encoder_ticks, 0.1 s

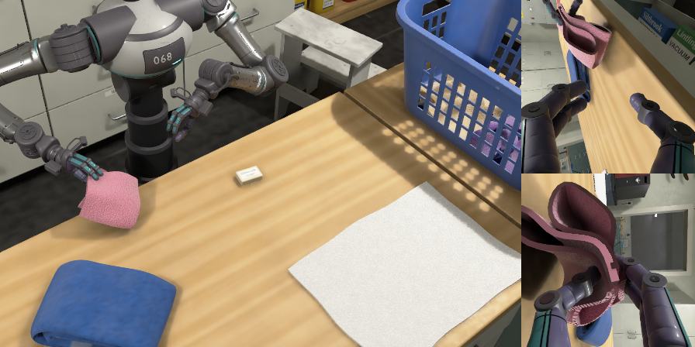R joints 114 121 47 133 -10 -5 -103, 303 -291 87, 92 38 -10, 10 3 100, 5, tips 0 -10 95, 8 6 99, -8 7 99. L joints 44 23 124 130 -136 -59 15, 279 -79 85, 31 -86 -41, -14 39 -91, 32, tips 0 22 96, 8 -21 97, -8 -21 97. Torso joints 299. Camera 1234 -649 1076, -53 46 -71, 61 79 5
3350,3425,2586,3559,1931,1997,873,5,0,-10,95,8,6,99,-8,7,99,2548,2311,3454,3532,505,1377,2220,32,0,22,96,8,-21,97,-8,-21,97,299

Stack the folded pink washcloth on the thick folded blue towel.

3331,3386,2660,3534,1953,1977,910,0,0,12,82,8,-15,86,-8,-17,85,2622,2361,3487,3561,573,1299,2279,33,0,23,96,8,-21,97,-8,-21,97,301
